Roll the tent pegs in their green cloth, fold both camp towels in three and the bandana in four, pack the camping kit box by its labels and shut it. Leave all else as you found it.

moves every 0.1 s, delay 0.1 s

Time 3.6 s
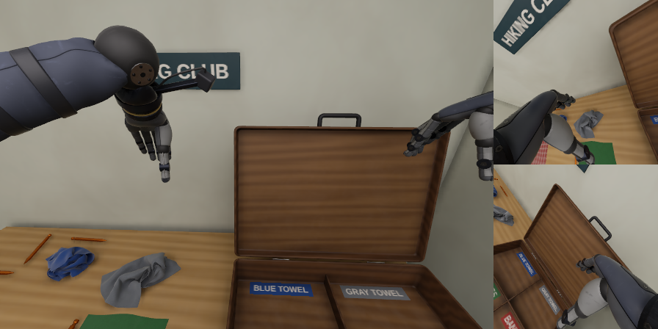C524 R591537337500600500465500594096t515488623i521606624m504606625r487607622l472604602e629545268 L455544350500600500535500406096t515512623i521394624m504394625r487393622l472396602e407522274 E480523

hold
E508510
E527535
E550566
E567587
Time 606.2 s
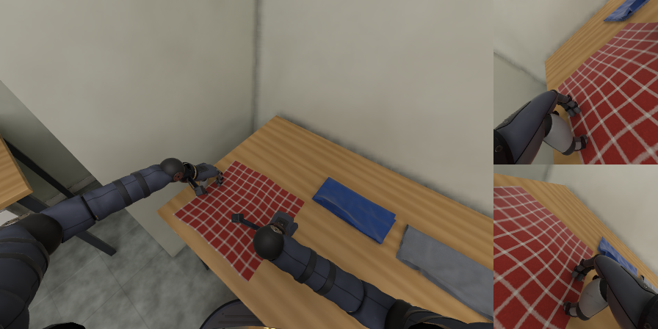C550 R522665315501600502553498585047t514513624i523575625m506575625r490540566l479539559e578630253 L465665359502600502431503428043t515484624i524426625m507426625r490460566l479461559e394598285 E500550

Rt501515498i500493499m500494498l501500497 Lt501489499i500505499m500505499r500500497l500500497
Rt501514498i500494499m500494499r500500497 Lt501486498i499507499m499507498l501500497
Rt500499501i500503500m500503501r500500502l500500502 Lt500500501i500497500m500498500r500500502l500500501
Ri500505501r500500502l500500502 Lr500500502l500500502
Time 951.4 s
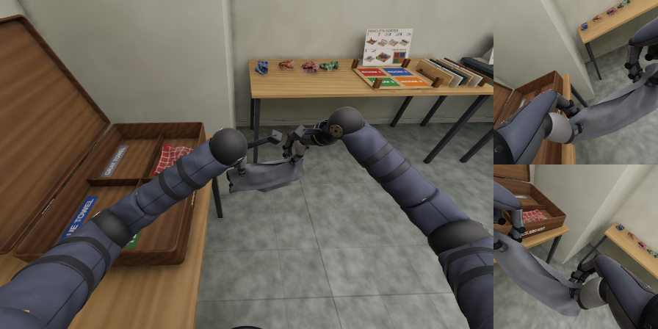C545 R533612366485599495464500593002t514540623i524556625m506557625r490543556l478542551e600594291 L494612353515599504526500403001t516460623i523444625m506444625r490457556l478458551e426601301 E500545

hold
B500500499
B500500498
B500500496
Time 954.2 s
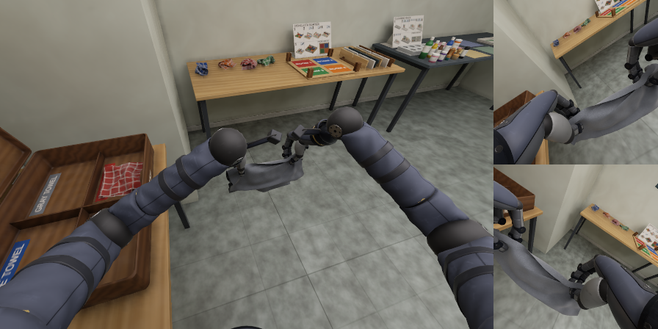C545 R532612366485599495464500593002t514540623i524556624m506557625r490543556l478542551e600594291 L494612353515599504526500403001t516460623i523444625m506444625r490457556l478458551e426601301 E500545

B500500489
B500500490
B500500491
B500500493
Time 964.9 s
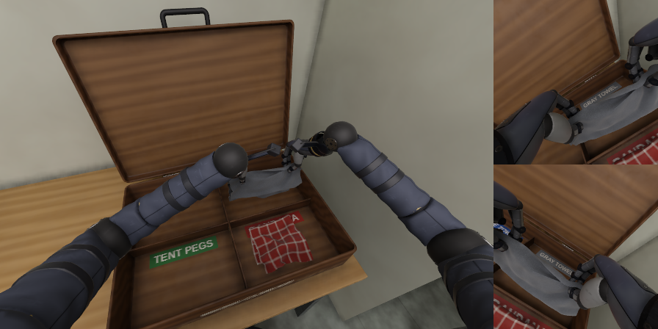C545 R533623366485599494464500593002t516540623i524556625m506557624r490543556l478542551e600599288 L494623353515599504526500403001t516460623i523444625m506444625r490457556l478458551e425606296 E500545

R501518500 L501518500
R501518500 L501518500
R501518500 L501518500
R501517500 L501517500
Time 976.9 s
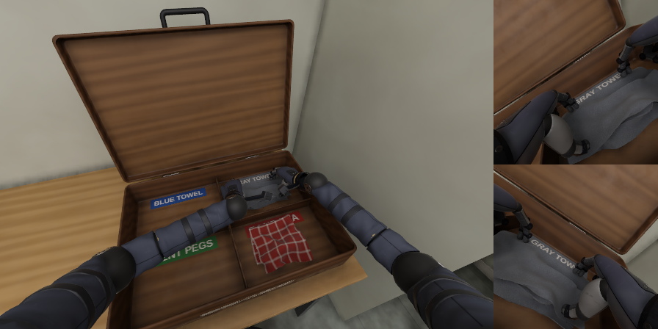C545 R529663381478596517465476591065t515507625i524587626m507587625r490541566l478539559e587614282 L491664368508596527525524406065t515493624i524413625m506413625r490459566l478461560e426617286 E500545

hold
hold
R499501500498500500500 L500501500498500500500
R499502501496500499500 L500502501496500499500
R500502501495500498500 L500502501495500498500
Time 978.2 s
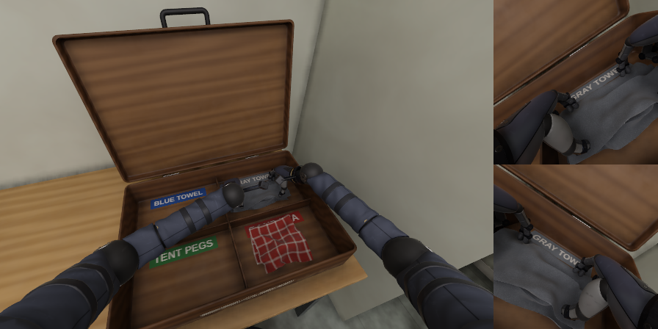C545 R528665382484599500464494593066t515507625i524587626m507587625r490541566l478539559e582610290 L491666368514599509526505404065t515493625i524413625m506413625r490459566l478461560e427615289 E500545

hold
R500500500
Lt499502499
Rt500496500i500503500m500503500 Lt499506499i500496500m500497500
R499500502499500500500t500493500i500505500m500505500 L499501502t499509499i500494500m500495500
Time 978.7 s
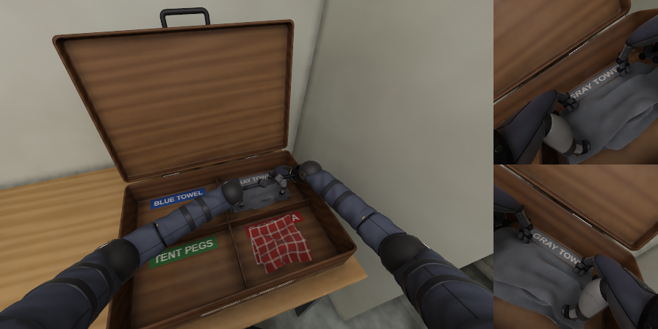C545 R528666382484599498464496593067t515506625i524588626m507588625r490541566l478539559e582610290 L491666368514599508526504404067t515494624i524412625m506412625r490459566l478461560e428615289 E500545

R498500505t500492499 L498501504500500500500t500509499m500495500
Rt500493499 L499501504t500508499
Rt500497500i500501500
Rt500501500 L500500500500500500500
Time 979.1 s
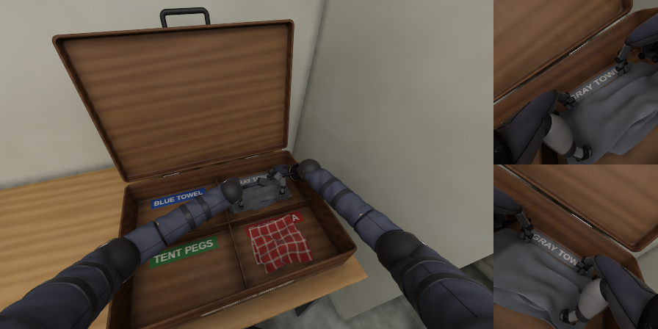C545 R528666383484599497464497593079t515498624i524592626m507592625r490541566l478539559e580609291 L490666370514599507526503404080t515502624i524407625m506407625r490459566l478461560e428614289 E500545

R501500500 Lt500501500
Rt500502500
Lt499499501
hold
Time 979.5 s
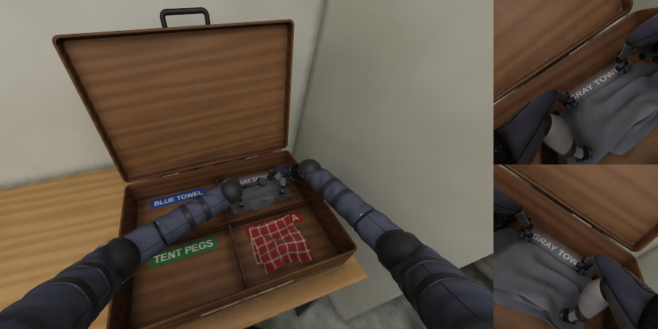C545 R528666383484599497464497593077t515500624i524593626m507592625r490541566l478539559e580609291 L490666370514599507526503403080t515503624i524407625m506407625r490459566l478461560e428614289 E500545

R499500501t500495500i500506500m500506500 L500500501t499504500i500495500m500494500
R498500503 L499500503t500505500
R498500504 L499500505t500505500i500496500m500496500
Rt500498500 L499500503
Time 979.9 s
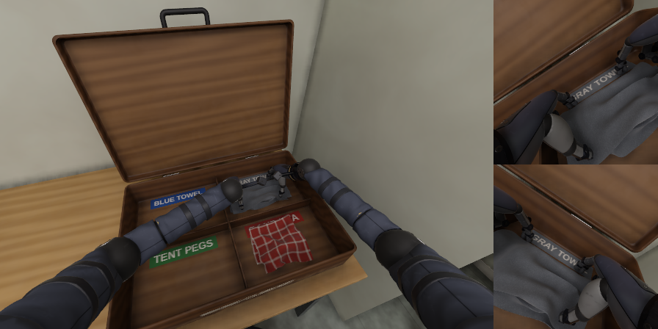C545 R527666384484599497464497593088t515495624i524598626m507598625r490541566l478539559e579609292 L490666371514599507526503404090t515507624i524402625m506402625r490459566l478461560e428614290 E500545

hold
hold
Rt500501500 Lt499499499
hold
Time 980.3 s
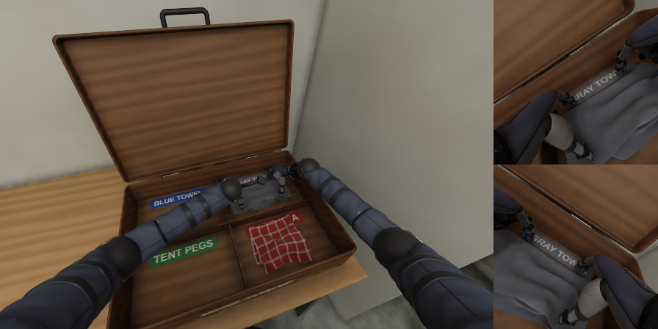C545 R527666384484599497464497593088t515495624i524599626m507598625r490541566l478539559e579608292 L490666371514599507526503404090t515507624i524402625m506402625r490459566l478461560e428614290 E500545

L500501500t499499499
Lt500499500
Lt500498500
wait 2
Lt500498501
hold
R500499500502500500500 L500500500502500501500t500498501
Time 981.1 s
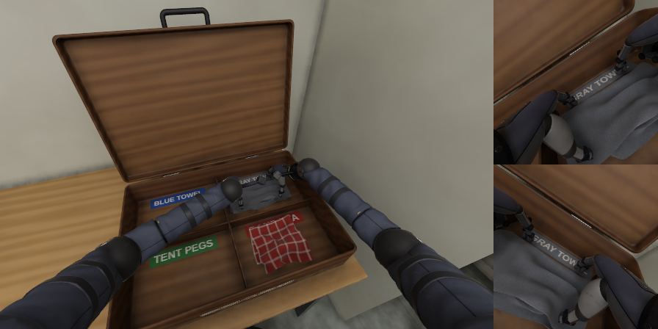C545 R527666384484599497464497593088t515495624i524599626m507598625r490541566l478539559e579609292 L490666371514599507526503404089t515505624i524402625m506402625r490459566l478461560e428614290 E500545

R500498500505500501500 L500499499505500502500
R501498499506500502500 L500498498507500502500
R501498498507500502500 L500498498507500502500t500497501
R501497498507500502500 L500498498507500502500
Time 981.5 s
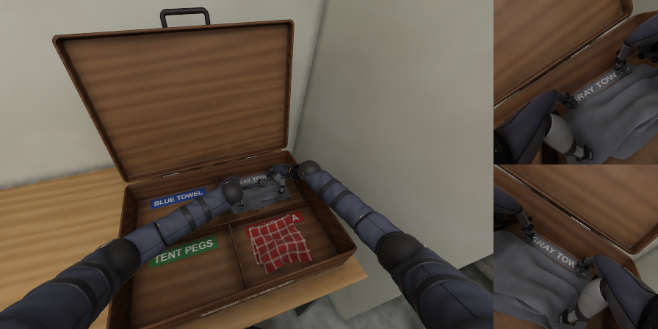C545 R528665384482598504464490593088t515496624i524599626m507598625r490541566l478539559e582611289 L490665371512598514526511404088t515505624i524402625m506402625r490459566l478461560e427615288 E500545

R501498497506500502500 L500499498507500502500
R501498497506500503500 L500499498507500503500
R501498497507500503500 L501499497507500503500e498501498
R501499497 L501500496
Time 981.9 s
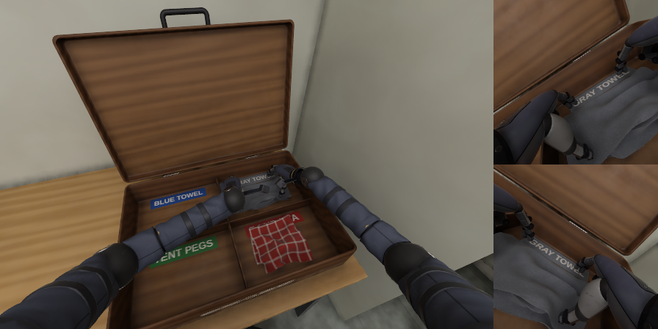C545 R528664384479597514465479591088t515496624i524599626m507598625r490541566l478539559e585613284 L490664370509597524525521405088t515505625i524402625m506402625r490459566l478461560e427616287 E500545

R501500495t500499500 L501501496502500501500t500498500
R502500494501500500500 L501502495
R502501494 L502502494
R502501494500500500500 L502502493t500502499
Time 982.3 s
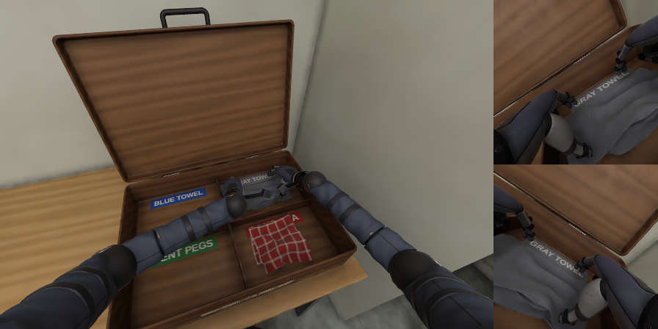C545 R529663381478596517465476590088t515496624i524599626m507598625r490541566l478539559e587614281 L491663368507596527525524406084t515501625i524402625m506402625r490459566l478461560e426617286 E500545

R502500494t499498500 L502502493t500504499
R502500495 L501502495t500505499
Lt500506499
Lt500506499
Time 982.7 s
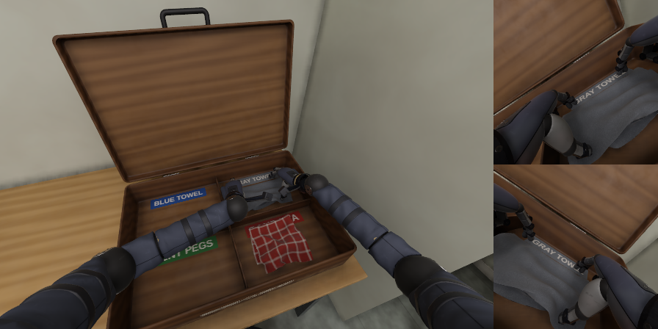C545 R529663379478596517465476590089t515495625i524599626m507598625r490541566l478539559e588615280 L491664366507596527525524406084t515501625i524402625m506402625r490459566l478461560e426617285 E500545

Lt499506499
hold
R500495501499500500500 L500496500t499505499
R499487501 L500488501499500499500
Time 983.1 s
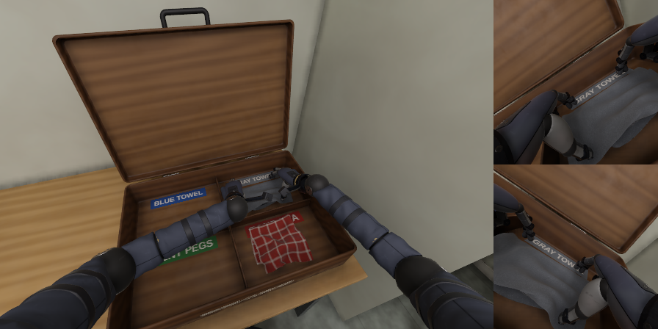C545 R529662379478596516465476591089t515495624i524599626m507598625r490541566l478539559e588615280 L491663366507596526525524406090t515506624i524402625m506402625r490459566l478461560e426617285 E500545

R499481503498500499500t500501500 L500480503497500499500t500501500
R499478504496500498500e503488512 L499478504496500499500t500498501
R498477505495500498500 L498478505495500498500t500497501
R498478505494500498500 L498477506495500498500
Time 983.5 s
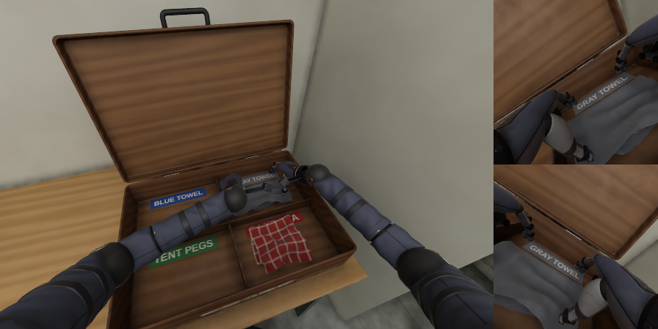C545 R529654381480597512465482592088t515496625i524599626m507598625r490541566l478539559e589611285 L491654368510597521525518405089t515506624i524402625m506402625r490459566l478461560e425615288 E500545

R497478504494500499500 L498477506495500498500
R498478504495500499500 L498477506495500499500e499488512
R499483503497500499500 L499484504496500499500t500499500
R499492502 L500492502
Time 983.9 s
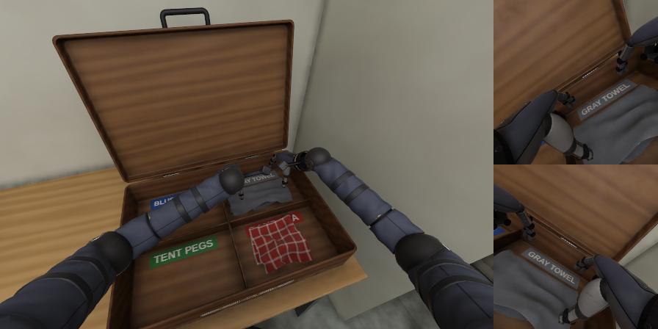C545 R528645382482598505465489593088t515496625i524599626m507598625r490541566l478539559e588606290 L490645370512598514526511404088t515505625i524402625m506402625r490459566l478461560e425610292 E500545

hold
hold
R500498499499500500500m500499500 L499498499i500501500m500501500
R501488495498501499500t500509500i500491500m500491500 L498488496498501500500t500491500i500510500m500509500
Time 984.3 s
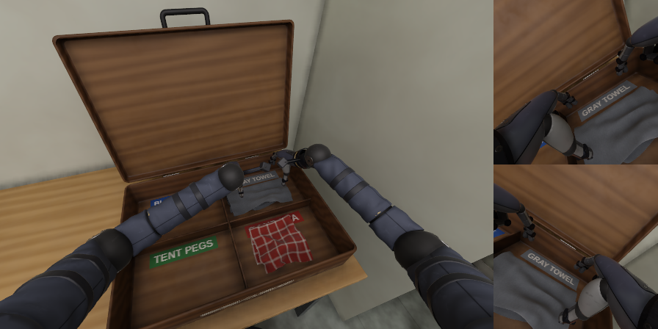C545 R528644382482598504464490593088t515496625i524599626m507598625r490541566l478539559e588606290 L490645370512598514526510404087t515504625i524402625m506402625r490459566l478461560e424610293 E500545

R501476492497502499500t500502500i500499500m500498500 L497477493496502499500t500498500i500502500m500502500
R500470490496502499500t500507501i500498500m500497500r500500499l501500499 L497471492496502499500t500493500i500503500m500503500r500500498l501500498
R499472487495502499500t500503500i500497500m500495500r500500501l501500500 L497472491496503499500t500497500i500505500m500505500r500501500l501500500
R495479479496506499500t500502500i500496500m500495500r500500501 L492479488497507499500i500505500m500505500r500500501
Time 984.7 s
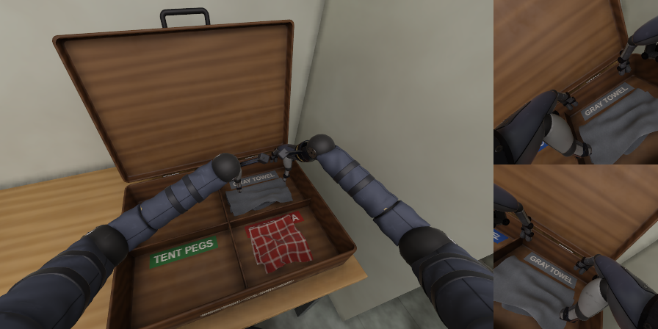C545 R528633378484599499467496594075t515503625i524593626m507592625r490541565l479539559e591603291 L489633366514599508522505403073t515497625i524409625m506408625r490460565l479461559e422607295 E500545

R490487470498510499500t500500499i500497500m500496500 L486486484497510499500t500497500i500504500m500505500r500500501l500500501e474493496
R486490464498512499500t500502499i500497499 L483490482498512500500t500497500m500502500
R485490464498512500500i500497500 L482490482499512500500t500491500i499504500m500504500r500500497l500500498
R486491465498512500500t500502500i500499500m500498500 L483491482498512500500t500501500i500501500m500501500r501500500l500500499
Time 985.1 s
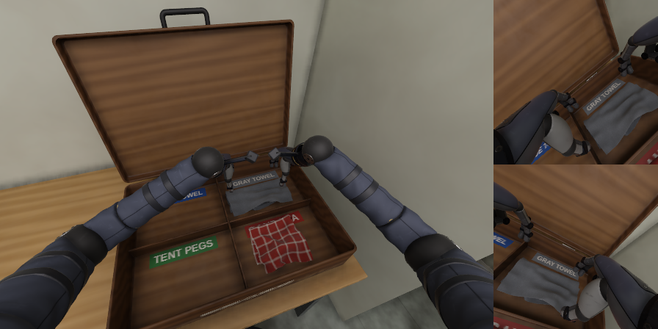C545 R523628363484599499484498599068t515505624i524589625m507588625r490541566l479539559e592606288 L482628359515599503506502400064t515493625i524413625m506413625r490460565l479461559e410605292 E500545

R488492467498512500500t500501500i500499500m500499500 L485492484498512500500t500501500i500499500r500500501l500500501
R492495480499507500500 L491495490m500499500l500500501
R496499493i500499500 L497498497499502499500i500499500m500499500
hold
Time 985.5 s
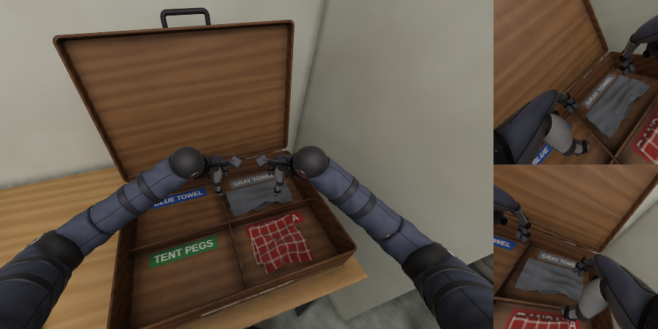C545 R520625354484599500495499600066t515506624i524588625m507587625r490541566l479539559e591609286 L478626354516599500495500400065t515493625i524413625m506413625r490460566l478461560e404603289 E500545

hold
hold
hold
B500500501
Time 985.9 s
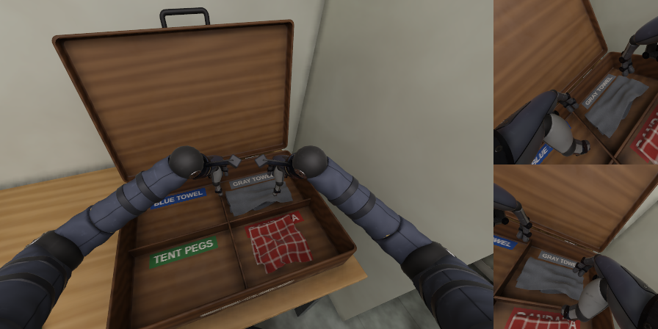C545 R520625354484599499494500600066t515506624i524588625m507587625r490541566l479539559e590608286 L478626354516599499495500400065t515493625i524413625m506413625r490460566l478461560e404603289 E500545

B500500505
L500500500 B500500511
R500500500 B500500517
B500500523
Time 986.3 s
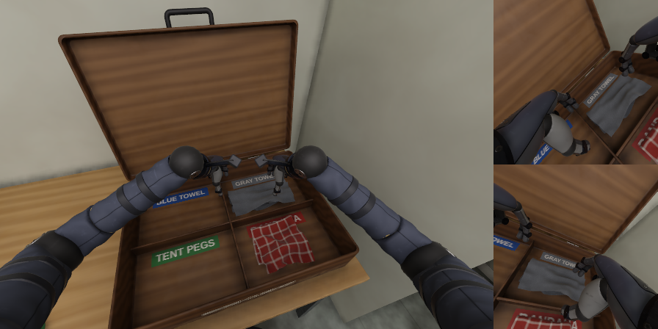C545 R520625354484599499494500600066t515506624i524588625m507587625r490541566l479539559e590608286 L478626354516599499495500400065t515493625i524413625m506413625r490460566l478461560e403603288 E500545

B500500528
R499500500 L499500499 B500500533
B500500538
L499500500 B500500543
